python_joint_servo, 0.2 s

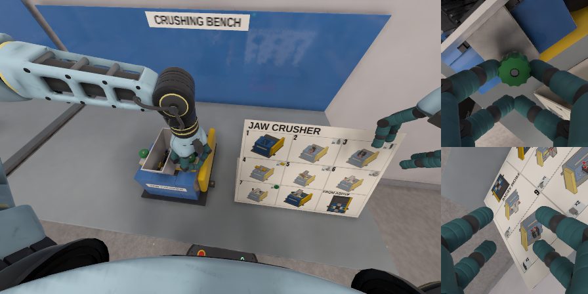R joints 144 81 -109 121 116 -115 15, 331 -333 314, 0 -1 -100, 87 49 0, 36, tips 19 -26 131, 19 26 131, -19 26 131, -19 -26 131. L joints -55 140 68 127 -68 76 38, 347 103 182, 0 0 -100, 75 -66 0, 23, tips 19 19 131, 19 -20 131, -19 -7 127, -19 6 127. Torso joints 637. Camera 127 5 549, 60 5 -80, 9 -100 0
right.servo_j([2.513, 1.412, -1.897, 2.114, 2.023, -2.009, 0.260])
right.gripper.move(0.036)
right.move_thumb(0.019, -0.026, 0.131)
right.move_index(0.019, 0.026, 0.131)
right.move_middle(-0.019, 0.026, 0.131)
right.move_ring(-0.019, -0.026, 0.131)
left.servo_j([-0.963, 2.448, 1.183, 2.216, -1.187, 1.325, 0.666])
left.gripper.move(0.023)
left.move_thumb(0.019, 0.019, 0.131)
left.move_index(0.019, -0.020, 0.131)
left.move_middle(-0.019, -0.007, 0.127)
left.move_ring(-0.019, 0.006, 0.127)
torso.move(0.637)

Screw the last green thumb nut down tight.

right.gripper.move(0.037)
right.move_thumb(0.019, -0.026, 0.132)
left.servo_j([-0.961, 2.454, 1.181, 2.214, -1.184, 1.322, 0.693])
left.gripper.move(0.008)
left.move_thumb(0.019, 0.013, 0.130)
left.move_index(0.019, -0.010, 0.128)
left.move_middle(-0.019, -0.006, 0.127)
left.move_ring(-0.019, 0.005, 0.127)
